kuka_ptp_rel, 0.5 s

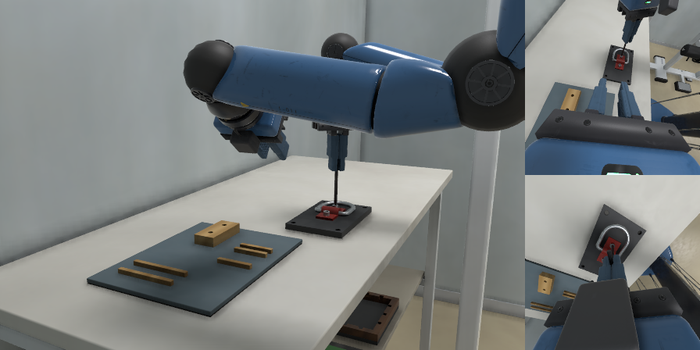R joints -1 15 91 0 -106 56, 527 -207 955, 0 0 -100, -81 -58 0, 5. L joints -1 21 77 55 -94 97, 566 27 1021, 0 -82 -57, -100 0 0, 24. Torso joints 801. Camera 240 760 1159, 42 -88 -22, -91 -43 0

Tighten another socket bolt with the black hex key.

R: PTP_REL {A1 0.00, A2 -0.08, A3 0.10, A4 0.18, A5 -0.13, A6 -58.94}
R: GRIP(0.0)
